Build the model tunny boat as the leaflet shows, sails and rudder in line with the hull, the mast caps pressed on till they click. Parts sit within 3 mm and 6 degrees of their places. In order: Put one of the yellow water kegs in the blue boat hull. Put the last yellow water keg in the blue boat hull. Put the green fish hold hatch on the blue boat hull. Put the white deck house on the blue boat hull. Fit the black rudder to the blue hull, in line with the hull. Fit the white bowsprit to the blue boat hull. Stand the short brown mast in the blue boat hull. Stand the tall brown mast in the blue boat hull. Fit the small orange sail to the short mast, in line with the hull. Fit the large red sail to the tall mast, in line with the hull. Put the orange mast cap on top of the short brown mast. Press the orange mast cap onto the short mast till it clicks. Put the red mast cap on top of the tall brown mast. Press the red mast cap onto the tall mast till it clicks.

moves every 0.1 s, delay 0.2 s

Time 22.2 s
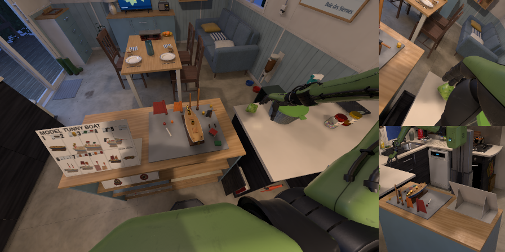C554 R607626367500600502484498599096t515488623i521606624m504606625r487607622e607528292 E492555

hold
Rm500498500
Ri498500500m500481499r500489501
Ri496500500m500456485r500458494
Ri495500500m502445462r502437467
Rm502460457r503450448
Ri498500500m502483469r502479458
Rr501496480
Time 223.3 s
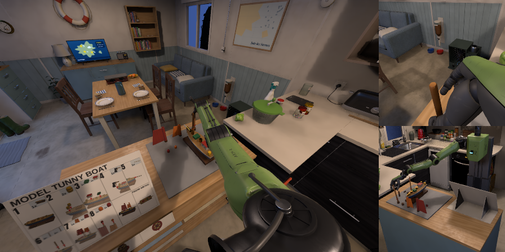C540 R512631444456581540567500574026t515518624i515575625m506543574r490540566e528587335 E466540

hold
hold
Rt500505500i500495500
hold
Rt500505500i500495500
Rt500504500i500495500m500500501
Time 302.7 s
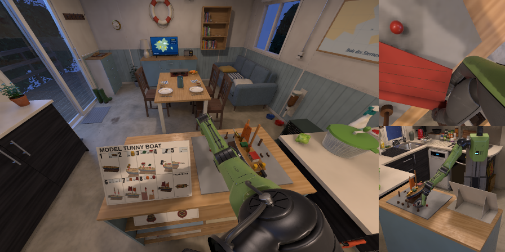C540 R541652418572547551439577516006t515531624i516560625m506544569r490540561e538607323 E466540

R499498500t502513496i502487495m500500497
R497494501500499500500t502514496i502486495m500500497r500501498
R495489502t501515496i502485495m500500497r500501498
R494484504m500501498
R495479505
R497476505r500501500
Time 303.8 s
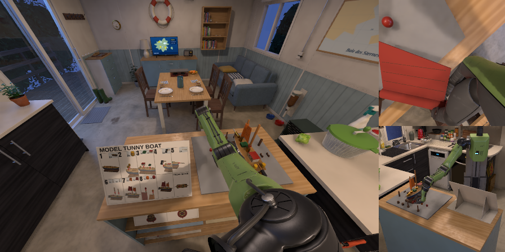C540 R538639420572547551438577516006t516532624i516560625m507545563r490543556e536603326 E466540

hold
hold
R500498499503502501500
R499496498505503502500
R498494496507504504500
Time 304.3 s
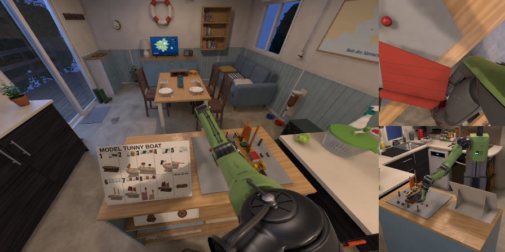C540 R538637421572547551438577516006t516532624i516560625m507545563r490543556e536603326 E466540

R497493495508505505500
R496493493509506506500
R496492492510506506500
R496491492510505507500
R496491491509505507500
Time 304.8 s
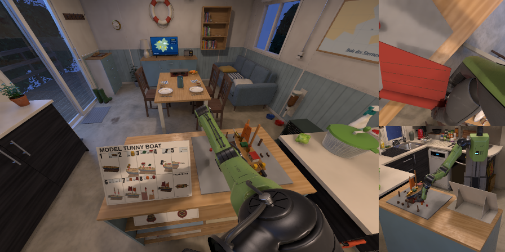C540 R537634418573546551435570530006t516532624i516560625m507545563r490543556e540607322 E466540

R495491490509505507500
R494492489509504508500
R492492489509503508500
R491491487509503508500
R491491486508503509500
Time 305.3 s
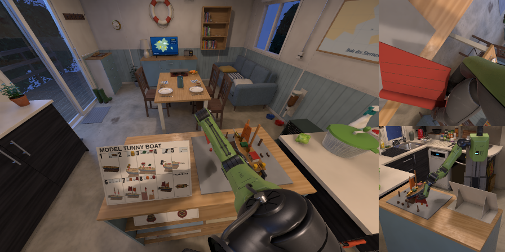C540 R534630414571546553430554547006t516532624i516560625m507545563r490543556e546612317 E466540

R490491485508502510500
R489491484508502510500
R488490482507501510500
R488490482507501510500
R487490481506501510500
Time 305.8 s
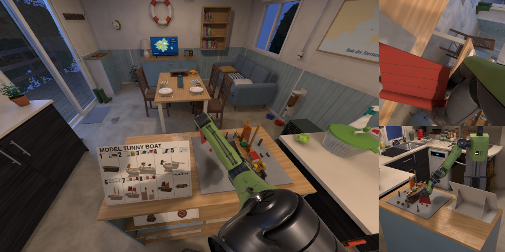C540 R529625406566549557425534557006t516532624i516560625m507545563r490543556e553617311 E466540

R487490480506500511500
R487491478506500511500
R488492478505499511500
R488492478504499511500
R490493482503499509500
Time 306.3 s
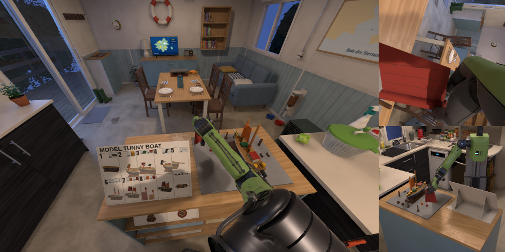C540 R522621396556554563421513560006t516532624i516560625m507545563r490543556e559619304 E466540

R493496487502499506500
R496498494
R498500498500500501500
hold
hold
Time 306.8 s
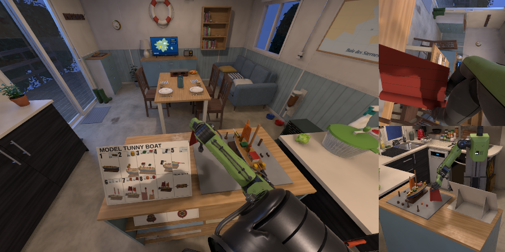C540 R518618388548557566419499559006t516532624i516560625m507545563r490543556e563620300 E466540

R499493503500501500500
R499484505501502500500
R498475508501503500500
R498468509501504500500
R498461508500504500500
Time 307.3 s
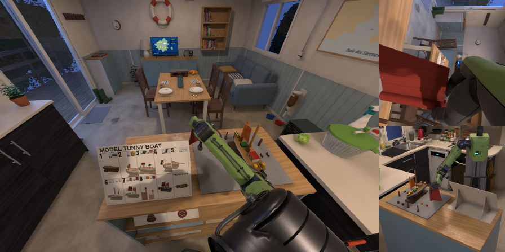C540 R518615389548557566420498560006t516532624i516560625m507545563r490543556e561620302 E466540

R498458506500504500500
R498457504500504500500
R500458503500504500500
R500458501500504501500
R500458499500503501500
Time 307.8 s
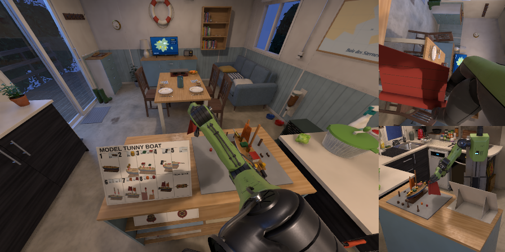C540 R517596393553557563425498566006t516532624i516560625m507545563r490543556e552614313 E466540

R500458497499503501500
R501459496499503501500
R502462494499502501500
R502467493499502501500
R502475493
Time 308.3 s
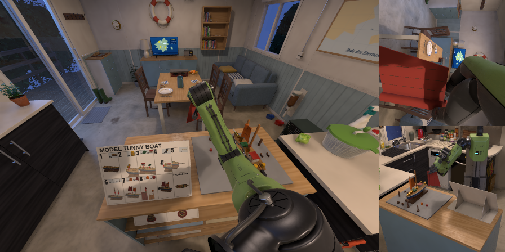C540 R517574392555559559428497570006t516532624i516560625m507545563r490543556e541604325 E466540

R502483495500501501500
R501491497
hold
hold
hold
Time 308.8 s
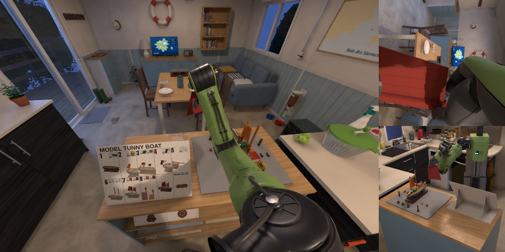C540 R517563389555560558429496571006t516532624i516560625m507545563r490543556e537597330 E466540

hold
hold
hold
R499500499
hold
hold
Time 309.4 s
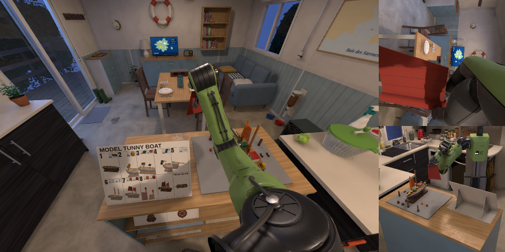C540 R517563389555560558429496571006t516532624i516560625m507545563r490543556e537597330 E466540

hold
B500500496
B500500485
B500500468
R502500500 B500500451
B500500438
B500500430
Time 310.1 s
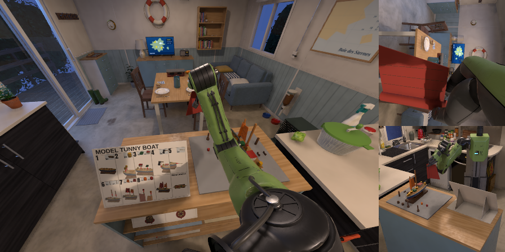C540 R517563389555560558429497571006t516532624i516560625m507545563r490543556e537597330 E466540

R501499499 B500500427
B500500429
B500500435
B500500446
R499500500 B500500460
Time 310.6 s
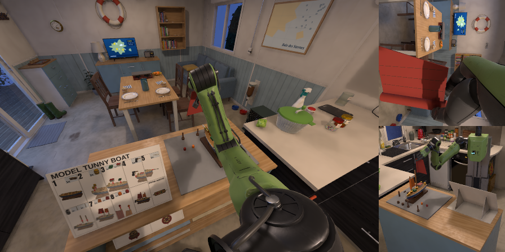C540 R518563389555560558430496571006t516532624i516560625m507545563r490543556e537597330 E466540

R498500500 B500500477
hold
R497500500
hold
hold
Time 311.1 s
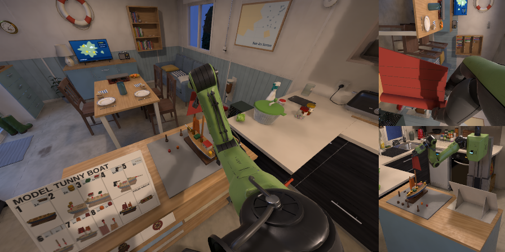C540 R517563389555560558430496571006t516532624i516560625m507545563r490543556e537597330 E466540

hold
R503502499500501501500
R504505499499502501500
R505508499499503501500
R505509499499503501500
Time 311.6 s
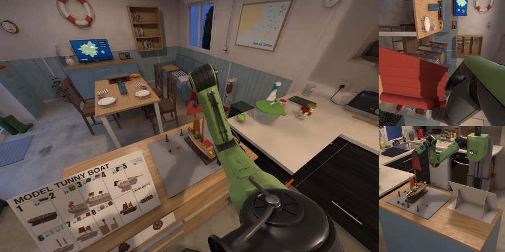C540 R518563389555561557430496571006t516532624i516560625m507545563r490543556e537597330 E466540

R504509499
R502508499
R501505499500501500500
hold
R499500500
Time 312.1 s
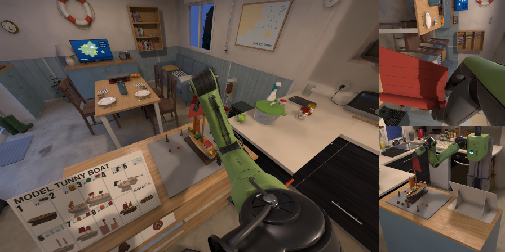C540 R520568389556562555433496574006t516532624i516560625m507545563r490543556e540599328 E466540

R499500500
R499500500500500500500
R499500499
R498500499499500501500
R498501499
R499502499
R500503500
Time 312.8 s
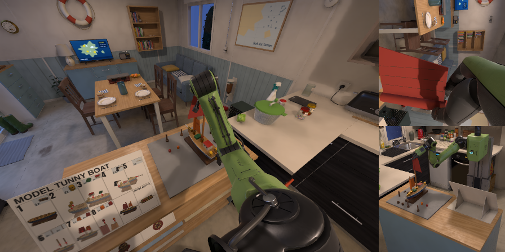C540 R519568388556563554433496574006t516532624i516560625m507545563r490543556e540599328 E466540

R500503500
R500503500
R500504500
R500505500
R500505500
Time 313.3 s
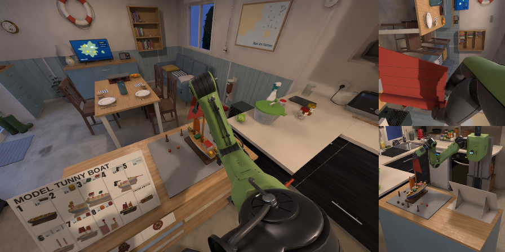C540 R519570388556563554433496574006t516532624i516560625m507545563r490543556e541600327 E466540

R500506499
R500505499
R500503499
hold
hold
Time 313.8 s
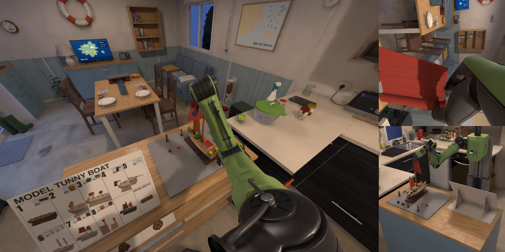C540 R519573388556563554433496574006t516532624i516560625m507545563r490543556e542602326 E466540

hold
R500510501
R500519501
R500525501
R500526501
R499526500
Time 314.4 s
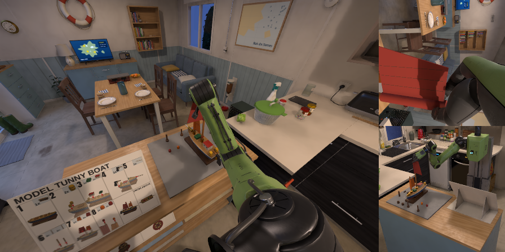C540 R519577389556563554433496574006t516532624i516560625m507545563r490543556e544604324 E466540

R499525500500499500500t500514495
R499524499500498500500
R499525499
R499526500500498500500
R500527500500498500500
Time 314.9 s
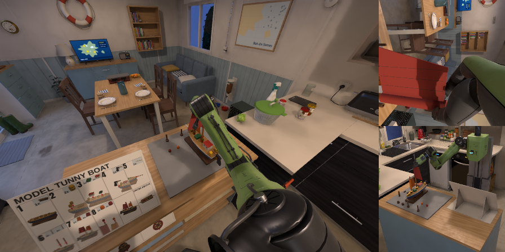C540 R519590389555563554432496573006t515532624i516560625m507545563r490543556e550611317 E466540

R500527499500498500500
R500525498500498500500
R500520498500498500500
R500514499500498500500
R499508499
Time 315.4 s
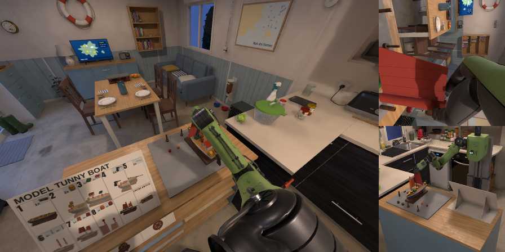C540 R520603388553563556430496571006t515532624i516560625m507545563r490543556e556616310 E466540

R499503500
hold
hold
hold
hold
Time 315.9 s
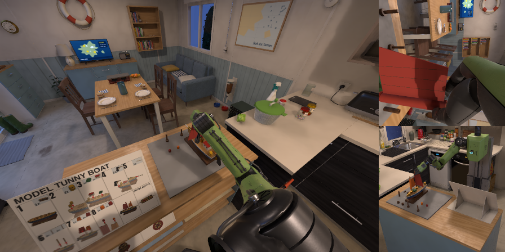C540 R519607388552563557428496570006t515532624i516560625m507545563r490543556e558617307 E466540

hold
hold
R501500500
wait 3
Rt500507498i501492497
Rt499500500i500499500
Rt500499500i500502500
Rt500498500i500503500
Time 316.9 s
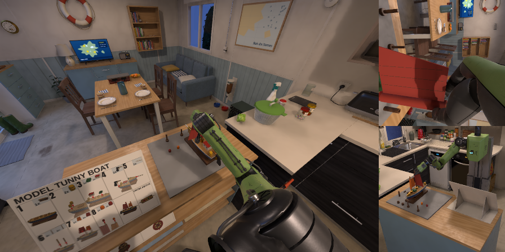C540 R520607388552563557428496570006t515532624i516560625m507545563r490543556e558617307 E466540

Rt500497500i499504500
Rt500492500i499509500m500500502r500499502
Rt500492500i500509500m500500504r500499505
Rm500499504r500497506
Rm500498508r500498506
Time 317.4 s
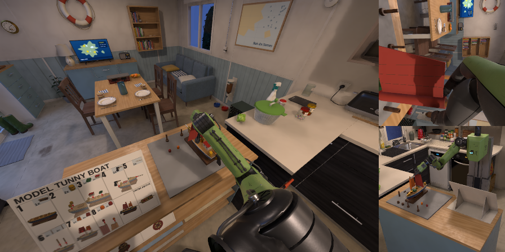C540 R520607388553563557428496570017t515525624i515568626m507545564r490542557e558617307 E466540

Rm500499507r500499505
R497497497
R493492493500498500500
R488487489500497500500m500500501
R486484486500497500500
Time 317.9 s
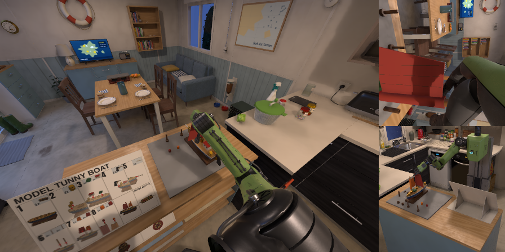C540 R519607388552563557428496570022t515521624i515572626m507543573r490540565e558617308 E466540

R487484486500497500500
R489486487500497500500
R492491491
R496496496
R499499499
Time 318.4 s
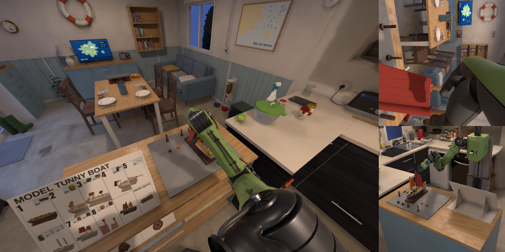C540 R513599381549563560424496565022t515521624i515572626m507543574r490540565e552618309 E466540

hold
hold
R491498506498501503500t500504501i499494500
R482497512497501507500
R473496517496501509500t500505500i500494500
R469497518495500509500t500506500i501494500
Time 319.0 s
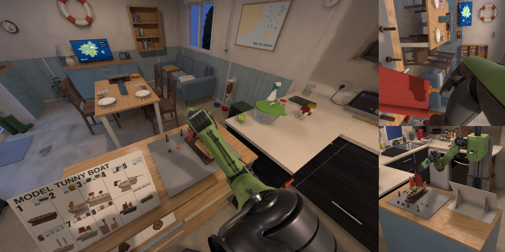C540 R511599382548565560425496566021t515522624i515571626m507543574r490540565e548618310 E466540

R469501515495499508500t500506500i501494500
R473508510495498506500t500505500i500494500
R477517506494498504500t500505500i500494500
R480525503494498502500t500505500i500495500
R486534502494499502500t500505500
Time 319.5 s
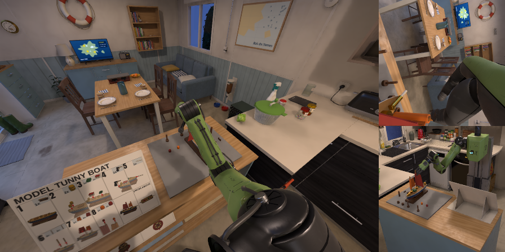C540 R497599389538576553425491566007t515530625i516561626m507543574r490540565e532616314 E466540

R494540501495501501500t500504499i501495499
R502544499494502501500t501510496i502489496m500500498r500500499
R508545497494503500500t500502500i500500499m499500500r500500501
R511539496494503499500i499504501
R511530495495502497500r500500501
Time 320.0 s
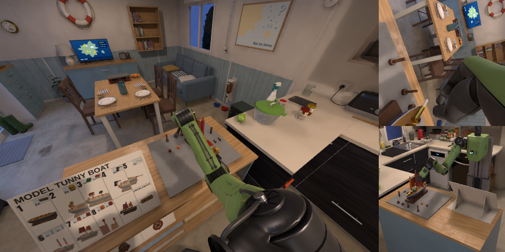C540 R492617390536582545426496567000t515539623i517552625m507543573r490540565e529621309 E466540

R509518491498500497500m500500501
R507510486500498498500
R506504483502498498500
R506502483502497498500
R506501483502497498500
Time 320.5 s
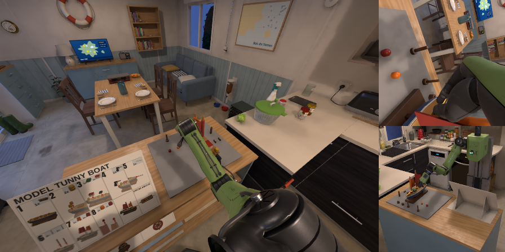C540 R497631386539583539427503568000t515538625i516556626m506543574r490540566e535625303 E466540

R507501483502497498500
R509500484501497497500
R510499484501498496500
R511499484501498496500
R512500485501498496500
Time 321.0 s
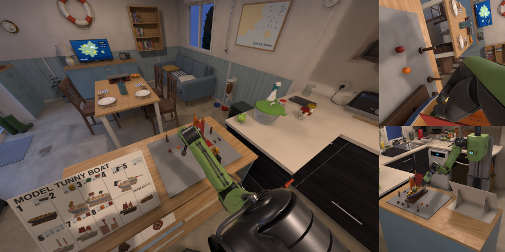C540 R501632377540580544423503564000t515538625i516556626m506543574r490540566e542628297 E466540

R514500487501498495500
R515500488501498495500
R516500489501498494500
R517499490500499494500
R517499492500499493500
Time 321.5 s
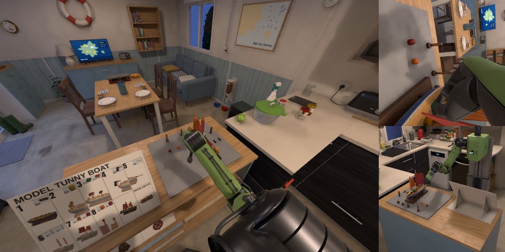C540 R507631370545576547421508561000t515538625i516556626m506543574r490540566e550629292 E466540

R517499495500499493500
R517500497500500493500
R517500499500500493500
R517501500500500493500
R517500501499501493500
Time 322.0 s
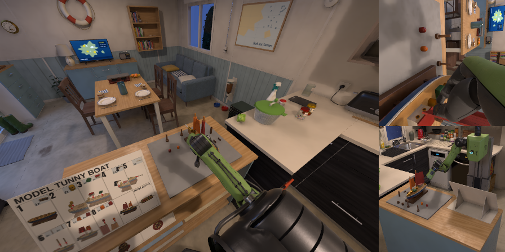C540 R516631367553570549422517560000t515538625i516556626m506543574r490540566e558627291 E466540

R516500502499502494500
R516500504499502494500
R515500506499502494500
R513499506499502495500
R508499504499501497500
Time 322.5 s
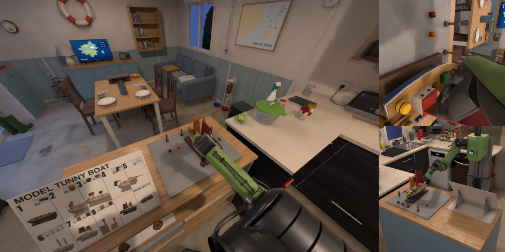C540 R525631367561564547425526561000t515538625i516556626m506543574r490540566e564624292 E466540

hold
hold
R500500500500500500500
R499499499
R495496496501499502500
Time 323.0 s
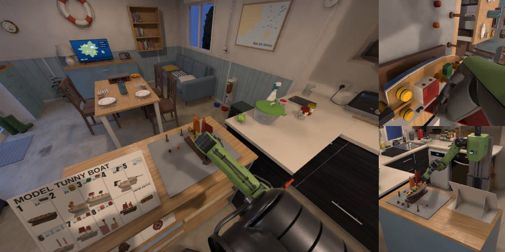C540 R529630369565561545428531562000t515538625i516556626m506543574r490540566e566623294 E466540

R489494493502498504500t500496500i500503500
R487496495502500506500t500488500i499512500
R487500501500503508500t500481500i499518500
R486506507499506510500
R484510511497509512500
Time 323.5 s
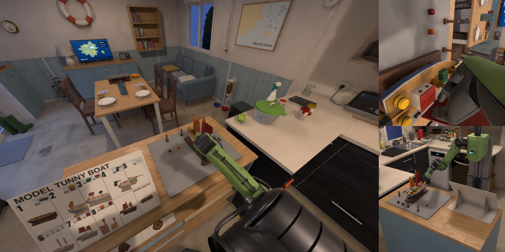C540 R525629367561564547426525562008t515531625i516563626m506543575r490540566e565624293 E466540

R482511513497511514500i500503500
R480510513497512515500
R479511513497512515500
R479512514496512515500
R479514514496512514500
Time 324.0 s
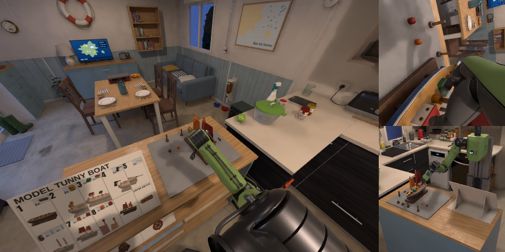C540 R516634373551579533434512574026t515518625i515575626m506543575r490540566e554626296 E466540

R478515514496512515500
R477515515497512515500
R476515515497512515500
R476516516497512514500
R476516517497512514500
